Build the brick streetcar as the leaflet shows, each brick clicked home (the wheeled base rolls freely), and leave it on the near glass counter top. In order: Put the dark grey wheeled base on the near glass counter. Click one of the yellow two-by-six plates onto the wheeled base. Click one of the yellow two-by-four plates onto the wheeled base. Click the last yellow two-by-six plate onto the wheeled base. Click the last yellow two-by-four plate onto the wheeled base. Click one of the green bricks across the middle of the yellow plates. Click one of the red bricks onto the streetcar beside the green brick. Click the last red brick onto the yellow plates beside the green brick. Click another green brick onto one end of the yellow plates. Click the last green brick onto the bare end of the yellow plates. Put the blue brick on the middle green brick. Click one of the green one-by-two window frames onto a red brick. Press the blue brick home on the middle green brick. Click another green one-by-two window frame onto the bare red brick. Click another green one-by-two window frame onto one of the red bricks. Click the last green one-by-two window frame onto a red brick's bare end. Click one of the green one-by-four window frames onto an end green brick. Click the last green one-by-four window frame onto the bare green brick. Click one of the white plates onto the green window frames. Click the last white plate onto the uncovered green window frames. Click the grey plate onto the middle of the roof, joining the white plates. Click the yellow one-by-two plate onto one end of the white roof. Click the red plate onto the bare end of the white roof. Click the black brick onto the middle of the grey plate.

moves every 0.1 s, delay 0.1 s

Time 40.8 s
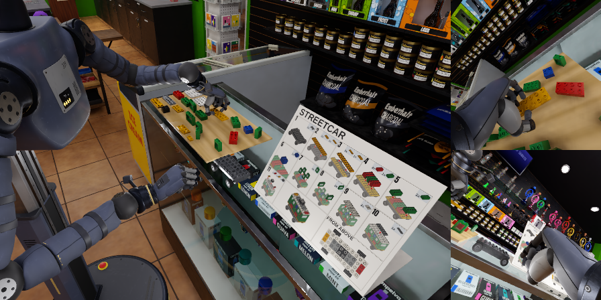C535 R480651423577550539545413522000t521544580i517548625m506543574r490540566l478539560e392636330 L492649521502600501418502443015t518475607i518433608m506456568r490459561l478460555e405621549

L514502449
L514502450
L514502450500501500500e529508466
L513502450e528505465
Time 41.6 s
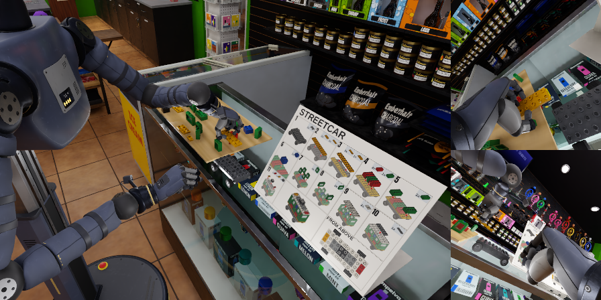C535 R480651423577550539545413522000t521544580i517548625m506543574r490540566l478539560e392636330 L504651478500600502417502444015t518475607i518433608m506456568r490459561l478460555e430630519

L512503454500501500500
L511505459
L509509466e511496473
L507512474
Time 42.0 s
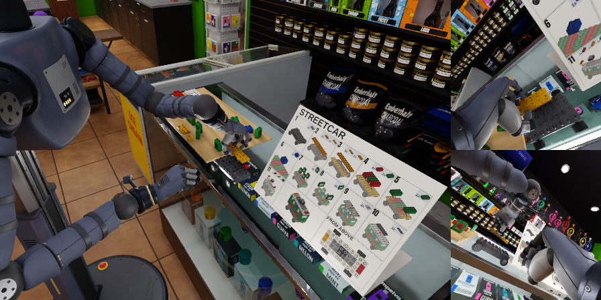C535 R480651423577550539545413522000t521544580i517548625m506543574r490540566l478539560e392636330 L509652458500600503416501445015t518475607i518433608m506456568r490459561l478460555e437629502

L504515484
L502514492
L501509498
L500503500
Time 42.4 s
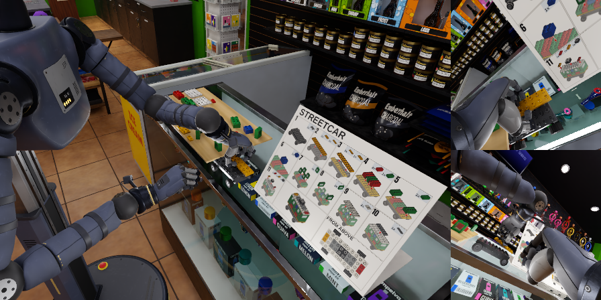C535 R480651423577550539545413522000t521544580i517548625m506543574r490540566l478539560e392636330 L512658450500600503416501445015t518475607i518433608m506456568r490459561l478460555e439629495

hold
hold
L499501500494501497500
L499501501489502495500
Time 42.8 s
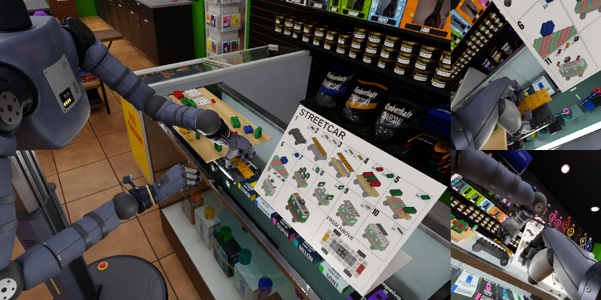C535 R480651423577550539545413522000t521544580i517548625m506543574r490540566l478539560e392636330 L512659450501600501416501446015t518475607i518433608m506456568r490459561l478460555e438629495

L499502502492502496500
L500502501
L500503500499500500500
L500503499
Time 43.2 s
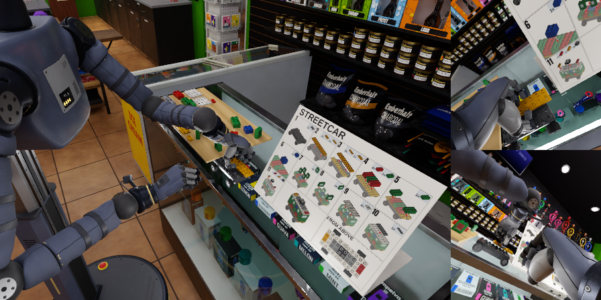C535 R480651423577550539545413522000t521544580i517548625m506543574r490540566l478539560e392636330 L512660450505600492415500447015t518475607i518433608m506456568r490459561l478460555e435632499

L500502500
L500502501
L499501501
hold
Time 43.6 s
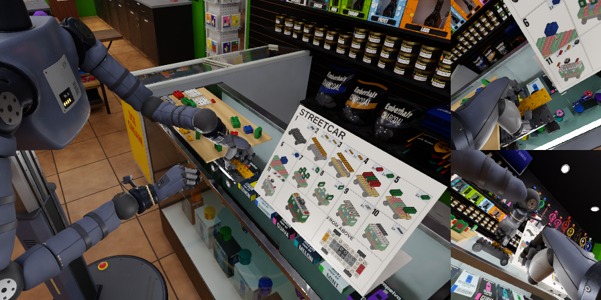C535 R480651423577550539545413522000t521544580i517548625m506543574r490540566l478539560e392636330 L512661450505600491415500447015t518475607i518433608m506456568r490459561l478460555e434632499

hold
hold
hold
L500500500t499498499
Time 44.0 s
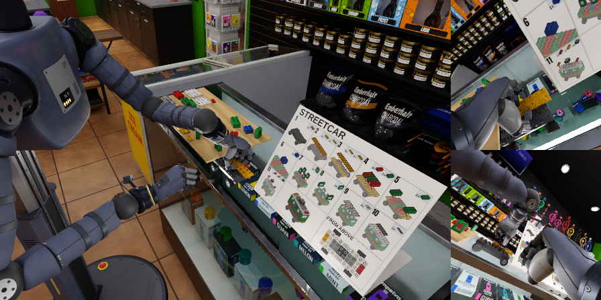C535 R480651423577550539545413522000t521544580i517548625m506543574r490540566l478539560e392636330 L511661450505600491415500447015t518475607i518433608m506456568r490459561l478460555e434632499

Lt499499499i500502499
Lt500501500i500499500
Lt500502500i500498500
Lt500504500i500496500
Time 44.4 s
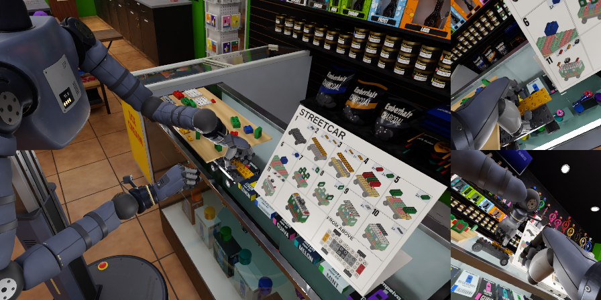C535 R480651423577550539545413522000t521544580i517548625m506543574r490540566l478539560e392636330 L512661450505600491415500447016t517475607i518432608m506456568r490459561l478460555e434632499

Lt499505500i499494500m500500502r500500502l500500502
Lm500500504
Li499498499m500500505
Lt500500499r500500502l500500502
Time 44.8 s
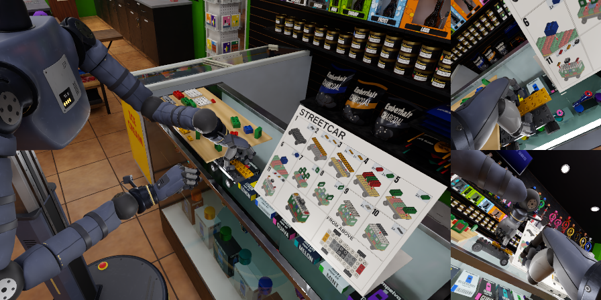C535 R480651423577550539545413522000t521544580i517548625m506543574r490540566l478539560e392636330 L512661450505600491415500447024t517480607i517426608m506456571r490459563l478460557e434632499

hold
Lm500500501r500500502
L500498500l500501501
L500496500r500501502l501501501
L500492500
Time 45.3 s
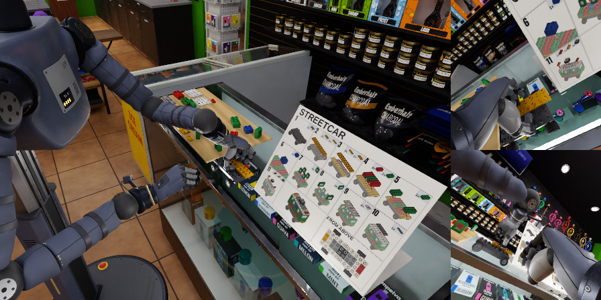C535 R480651423577550539545413522000t521544580i517548625m506543574r490540566l478539560e392636330 L512661450505600491415500447024t517480606i516427607m506456574r490459565l478460559e434632499

L500490500
L500492500
hold
L500499500
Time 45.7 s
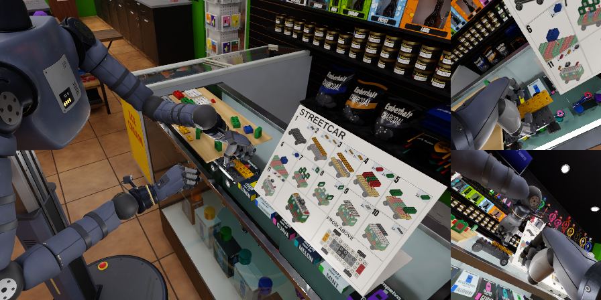C535 R480651423577550539545413522000t521544580i517548625m506543574r490540566l478539560e392636330 L512657450505600491415500447024t517480606i516427607m506456574r491460566l479461560e435632499

hold
Lt500499500i500502500
L499501499504500502500t500496500i500505500
L498502497509499505500t500495500
L498501497508499504500i500505500
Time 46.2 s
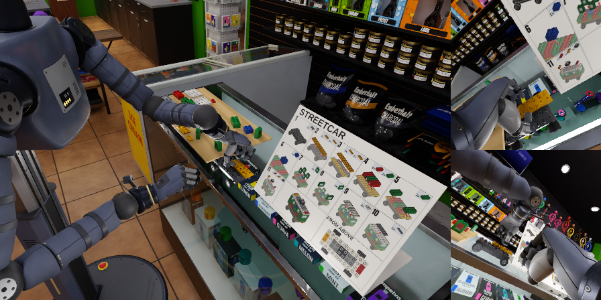C535 R480651423577550539545413522000t521544580i517548625m506543574r490540566l478539560e392636330 L511657450503600495415500447020t517478606i517430608m506456574r491460566l479461560e436631498

Lt501497500i501505500
L499502500i501505500
L499505501t500498500i500505500
L500507501t500497500i500505500
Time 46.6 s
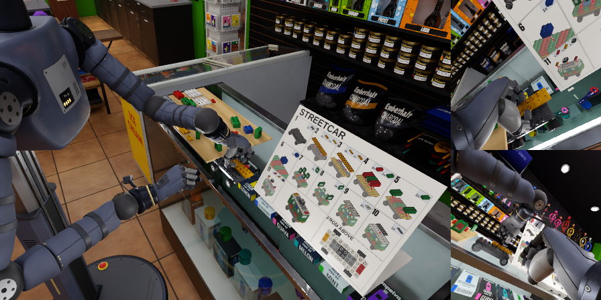C535 R480651423577550539545413522000t521544580i517548625m506543574r490540566l478539560e392636330 L511658450500600501416501446013t518474606i518436608m506456574r491460566l479461560e438630496

L500508500t500496500i500505500
L500508499t500496500i500505500
L498510500t500496500i500504501
L497514501t500496500
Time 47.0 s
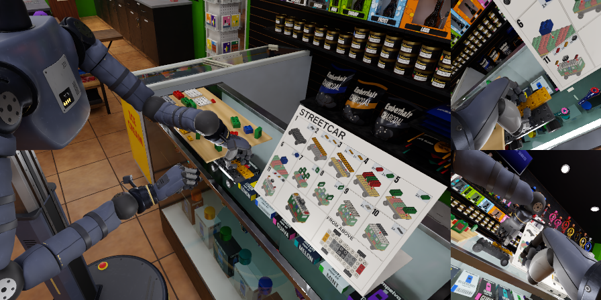C535 R480651423577550539545413522000t521544580i517548625m506543574r490540566l478539560e392636330 L511660450501600500416501446005t517469606i519442606m506456574r491460566l479461560e437630496

L497517501t501499499i500500501
L497519501t501498499i500501500m500500499r499499498l500500499e497503503
L497522502m500500498l500500498
L498522503i500501502r500500498
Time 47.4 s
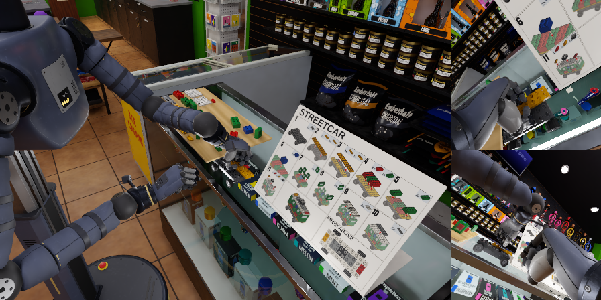C535 R479651423577550539544413522000t521544580i517548625m506543574r490540566l478539560e392636330 L511661450503600500416502447002t518467605i519443603m506456574r490460565l479461559e437631496

Lm500500498r500500498
L499516503
L500510502
L501505501
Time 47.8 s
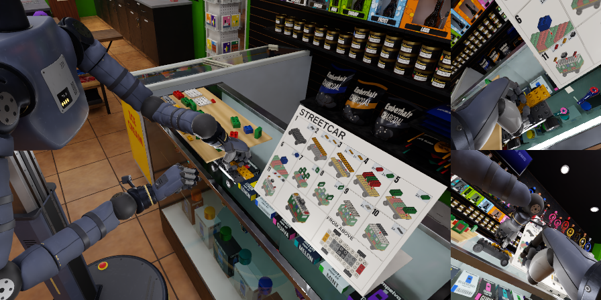C535 R479651423578550539544413522000t521544580i517548625m506543574r490540566l478539560e392636330 L510662450503600500415502447000t518466604i520446601m507456571r490460563l479461558e436631497

L501502501500500503500i499498505
L501498501t500498500i499499504
L501494501
L501491501t500497499i500500502l500500499
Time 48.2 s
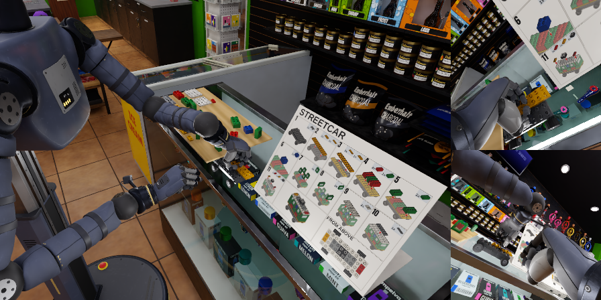C535 R480651423577550539545413522000t521544580i517548625m506543574r490540566l478539560e392636330 L510661450500600500415500447000t518466605i519446605m507456571r490460563l479461557e437631496

L500489500t500496499i500502500m500500499
L499487500t500496499i500503499r500499499l500499499
L499485500t499499502i499497502m500501503r500500502l500500502
L497487504t499501502i499496502
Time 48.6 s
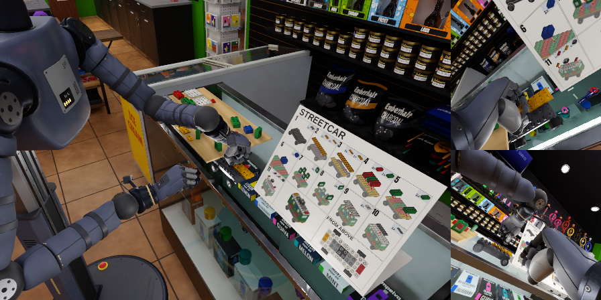C535 R480651423577550539545413522000t521544580i517548625m506543574r490540566l478539560e392636330 L511656450500600500415500447000t518461604i519448606m507456570r490459563l478460557e438630496

L494490510m500500502
L490493517m500499501r500500502l501500501
L489495519
L491498513r500500501
